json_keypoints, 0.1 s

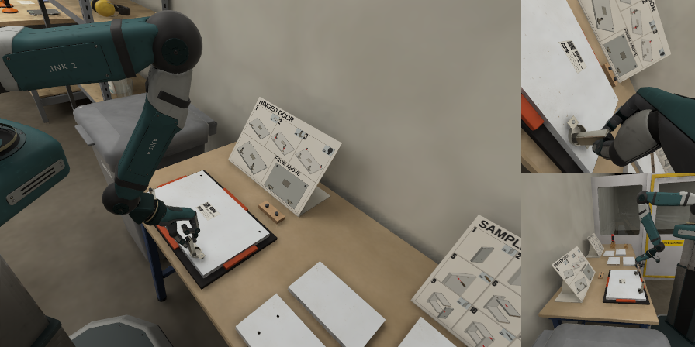R 243 -283 895, -14 -33 -93, 84 -54 7, 2, tips 16 35 124, 16 59 125, 7 45 63. Base. Camera -227 -545 1562, 77 14 -62, 26 -96 10
{"arm": {"points": [259.6, -243.4, 1007.3, 233.9, -277.5, 894.6, 252.2, -289.3, 896.2], "thumb": [16.0, 35.1, 123.8], "index": [16.0, 59.0, 125.1], "middle": [6.7, 44.8, 63.2]}, "base": [0.0, 0.0, 0.000]}

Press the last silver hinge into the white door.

{"arm": {"points": [264.9, -251.2, 1007.0, 237.2, -281.6, 893.9, 253.9, -292.6, 894.5], "thumb": [16.6, 46.4, 120.1], "index": [17.8, 47.2, 121.0], "middle": [6.6, 44.3, 63.4]}}
